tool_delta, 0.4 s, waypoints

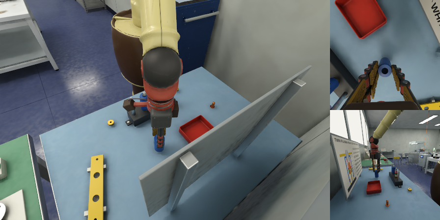R 0 474 278, 0 100 0, 8 0 -100, 35. Camera 1377, 3 76 64, 100 -4 0

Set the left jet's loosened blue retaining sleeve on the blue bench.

R499499513499500500515
